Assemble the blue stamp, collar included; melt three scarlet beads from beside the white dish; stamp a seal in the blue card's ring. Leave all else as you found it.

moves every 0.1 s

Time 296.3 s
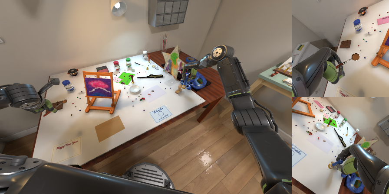C548 R565596378500600500440500580006t515535624i524557625m506556626r490543556l478542551e591577292 L379606327503600506589500453000t518465606i519447608m506455563r490457556l478458551e372521250 E510548

L549500489500499500500
L551500498
L550500507
L547500514
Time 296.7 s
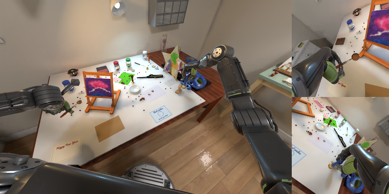C548 R565596378500600500440500580006t515535624i524557625m506556626r490543556l478542551e591577292 L403606326503600506589500454000t518465606i519447608m506455563r490457556l478458551e369534260 E510548

L538500514500500499500
L530499511
L527498510e516552532
L527499510e516528533
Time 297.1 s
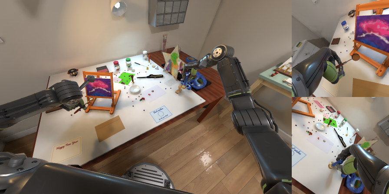C548 R565596378500600500440500580006t515535624i524557625m506556626r490543556l478542551e591577291 L416606331504600506589499454000t518464606i519447608m506455563r490457556l478458551e372564274 E510548

L525499510e513504531
L521498509e512491528
L519498508e510489524
L519498507e511490523
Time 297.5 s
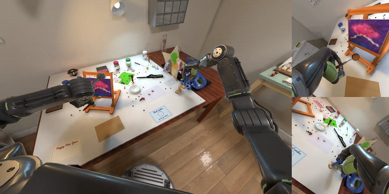C548 R565596378500600500440500580006t515535624i524557625m506556626r490543556l478542551e591577291 L425606334503600506589500454000t518464606i519447608m506455563r490457556l478458551e377563286 E510548

L525499509e517486530
L537499514e525485540
L545500517e536486546
L549502515e540489544
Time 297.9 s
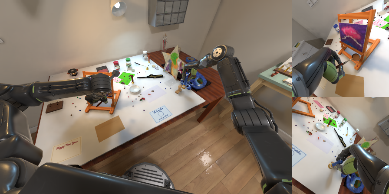C548 R565596378500600500440500580006t515535624i524557625m506556626r490543556l478542551e591577291 L441607341504600506589499454000t518464606i519447608m506455563r490457556l478458551e388557302 E510548

L550504511501501500500e542492539
L550507507e545492535
L549510503500501500500e546490531
L549512500500501500500e546497526
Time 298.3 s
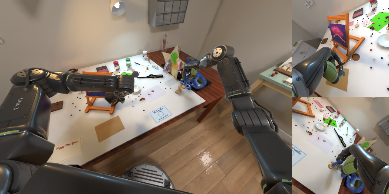C548 R565596377500600500440500580006t515535624i524557625m506556626r490543556l478542551e591577291 L463611343503600506588500453000t518464606i519447608m506455563r490457556l478458551e408553317 E510548

L548514496500502499500e547505521
L547517492500502499500
L545519489
L545519487501502500500
